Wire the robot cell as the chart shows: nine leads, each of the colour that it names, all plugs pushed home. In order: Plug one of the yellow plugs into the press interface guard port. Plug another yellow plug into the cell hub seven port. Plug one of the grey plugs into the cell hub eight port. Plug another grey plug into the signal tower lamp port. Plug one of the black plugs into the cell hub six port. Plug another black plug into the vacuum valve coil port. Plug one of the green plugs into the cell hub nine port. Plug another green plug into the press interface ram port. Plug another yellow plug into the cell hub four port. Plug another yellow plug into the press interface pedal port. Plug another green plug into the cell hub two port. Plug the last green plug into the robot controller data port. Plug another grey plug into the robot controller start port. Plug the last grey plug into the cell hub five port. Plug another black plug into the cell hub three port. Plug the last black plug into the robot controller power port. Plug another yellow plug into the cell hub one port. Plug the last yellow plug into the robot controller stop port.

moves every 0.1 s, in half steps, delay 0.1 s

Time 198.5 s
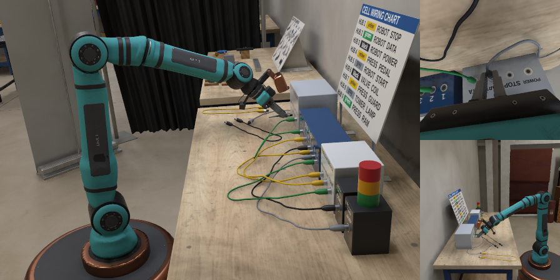C522 R559639650571571499501500600013

hold
hold
hold
hold
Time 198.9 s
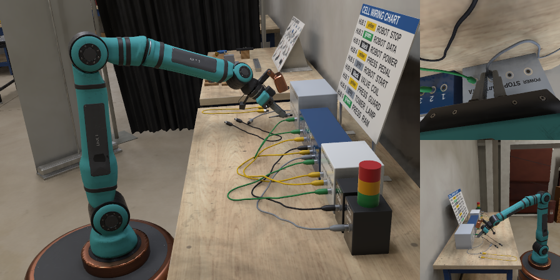C522 R559639650571571499501500600013

hold
hold
hold
hold
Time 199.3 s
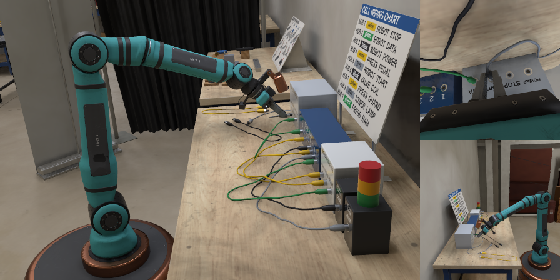C522 R559639650571571499501500600013

hold
hold
hold
hold
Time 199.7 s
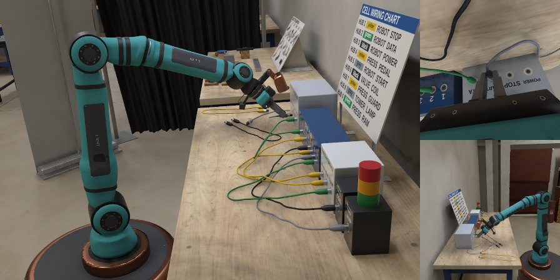C522 R559639650571571499501500600013

hold
R502496496
R506496494
R510496494
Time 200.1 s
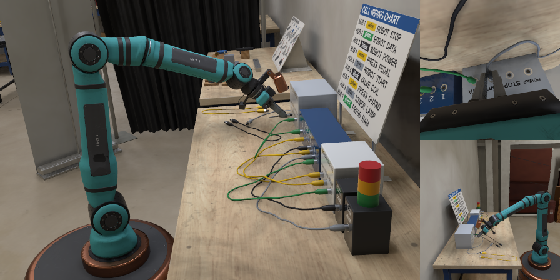C522 R559639650571571499501500600013

R512498496
R512496496
R512496496
R510496496
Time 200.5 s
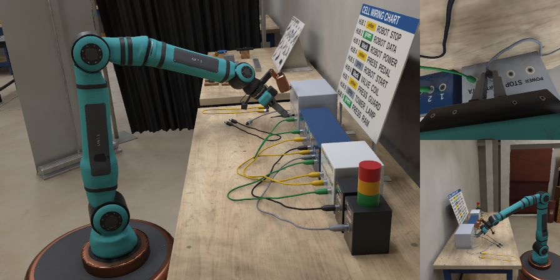C522 R561639650570571499501500600013

R510496496
R510496496
R512496496
R514498496500502496500
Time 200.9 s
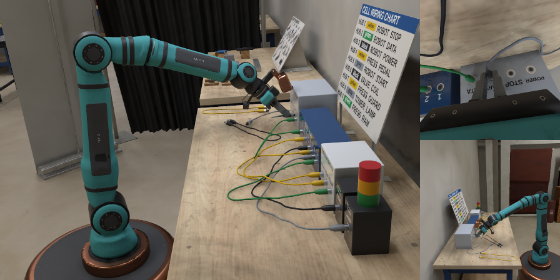C522 R563639650570571500501500600013

R516498496
hold
hold
hold
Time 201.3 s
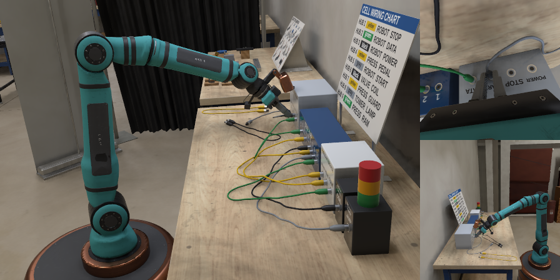C522 R564639650571571499501500600013

hold
hold
hold
hold
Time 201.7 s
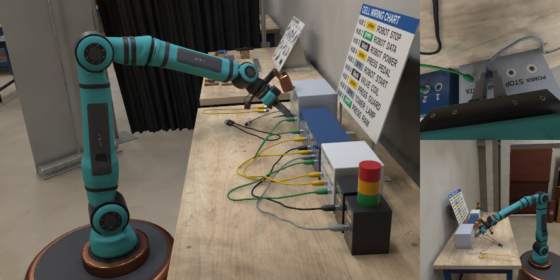C522 R564639650570571499501500600013

hold
hold
hold
hold
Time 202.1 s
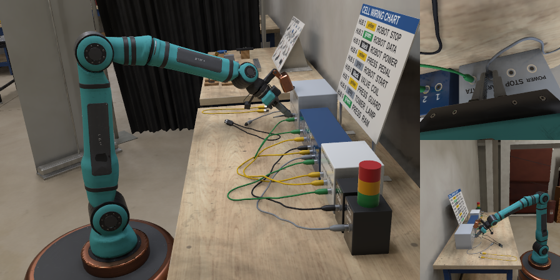C522 R564639650570571499501500600013

hold
hold
hold
hold
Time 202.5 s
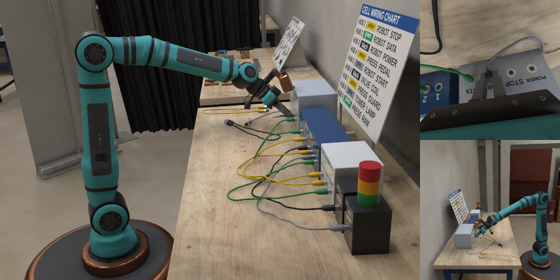C522 R564639650570571499501500600013

R504496496
R500496496500500498500
R496494496
R492494496500500500500
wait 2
R492494494
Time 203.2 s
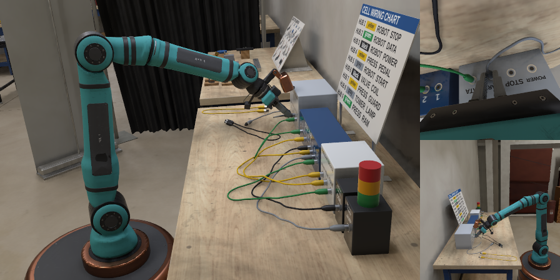C522 R564639650570571500501500600013

hold
hold
R492494496498502500515
R492494496498502500512
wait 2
